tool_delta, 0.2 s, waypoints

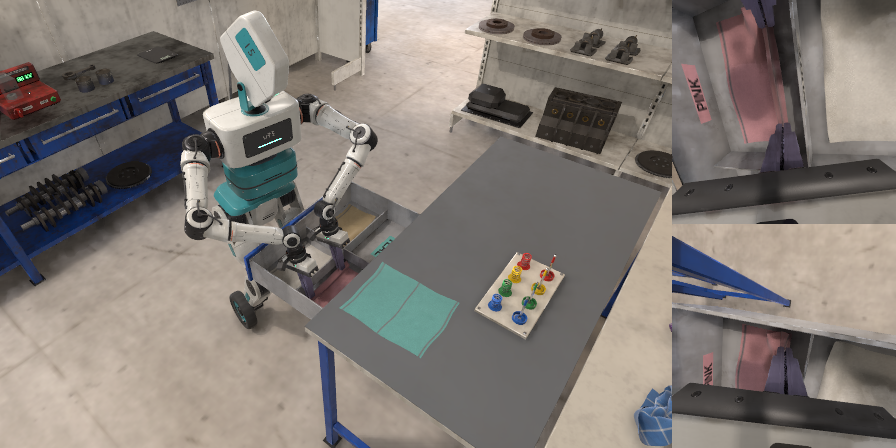R -125 1331 1080, 20 96 -17, -74 27 62, 2. L -13 1333 1216, 21 96 -17, -74 27 62, 2. Base. Camera 2052, -2 67 74, 100 2 0

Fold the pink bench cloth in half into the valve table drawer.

R500509508498500500499 L500509508498501500499
